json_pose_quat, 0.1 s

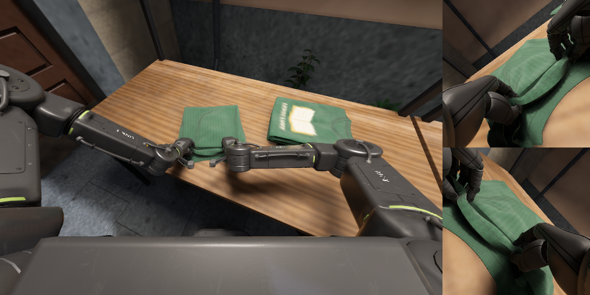R 455 -19 836, 15 5 -99, 98 14 16, 0, tips 14 40 102, 19 51 105, 4 49 104, -10 44 102, -23 47 92. L 451 121 838, 17 -15 -97, -97 15 -19, 0, tips 14 -41 101, 17 -51 106, 3 -47 104, -10 -44 101, -24 -46 92. Base. Head 0 56. Camera 123 -2 1361, 56 0 -83, 0 -100 0
{"right": {"position": [0.455, -0.019, 0.836], "rotation": [0.041, 0.653, 0.753, 0.070], "gripper": 0.000, "thumb": [0.014, 0.040, 0.102], "index": [0.019, 0.051, 0.105], "middle": [0.004, 0.049, 0.104], "ring": [-0.010, 0.044, 0.102], "little": [-0.023, 0.047, 0.092]}, "left": {"position": [0.451, 0.121, 0.838], "rotation": [0.016, -0.641, 0.760, -0.111], "gripper": 0.000, "thumb": [0.014, -0.041, 0.101], "index": [0.017, -0.051, 0.106], "middle": [0.003, -0.047, 0.104], "ring": [-0.010, -0.044, 0.101], "little": [-0.024, -0.046, 0.092]}, "base": [0.000, 0.000, 0.000], "head": [0.001, 0.978]}

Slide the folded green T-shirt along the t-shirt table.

{"right": {"position": [0.455, -0.018, 0.834], "rotation": [0.039, 0.653, 0.753, 0.069], "thumb": [0.016, 0.056, 0.093], "index": [0.017, 0.038, 0.100], "middle": [0.004, 0.043, 0.102], "ring": [-0.010, 0.041, 0.101]}, "left": {"position": [0.450, 0.122, 0.834], "rotation": [0.012, -0.642, 0.759, -0.111], "thumb": [0.016, -0.056, 0.093], "index": [0.017, -0.036, 0.100], "middle": [0.004, -0.043, 0.102], "ring": [-0.010, -0.043, 0.101]}, "base": [-0.023, 0.057, -0.083], "head": [0.003, 0.978]}
